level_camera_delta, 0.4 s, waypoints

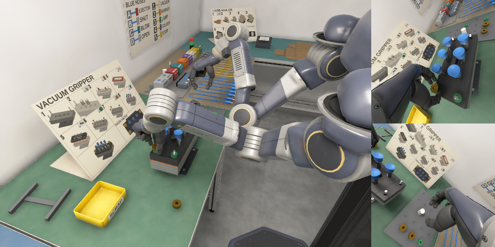R 67 418 864, -1 100 0, -98 -1 20, 32, tips 15 23 124, 24 70 125, 7 70 126, -10 40 66, -21 39 60. L -91 477 559, 0 100 0, 45 0 -90, 36, tips 15 -22 124, 24 -72 125, 6 -72 126, -10 -40 66, -21 -39 60. Base. Camera 1411, 0 57 82, 100 0 0

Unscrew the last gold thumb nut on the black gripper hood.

R500500500500500500499t499501500i500500500m500500500r500500500l500500500 L500500500500500500489t500495500i500505500m500507500r500500500l499500500 B500500500
